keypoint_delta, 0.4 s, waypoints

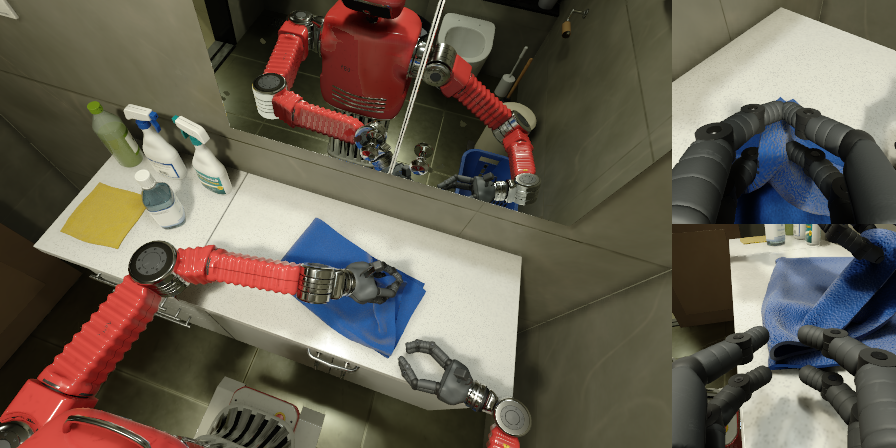R 215 869 127, -81 26 53, 55 3 83, 21, tips 18 -18 147, 18 19 147, -18 20 146, -18 -18 147. L 180 807 292, 80 56 22, 27 -1 -96, 0, tips 19 4 147, 18 -6 148, -18 -8 147, -18 8 148. Camera 922, 4 87 49, 100 -5 0

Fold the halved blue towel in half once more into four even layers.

R544470544508536493522535507t500494500i500506500m500505501r500494500 L500500500t500475484i500540471m500540473r500461473
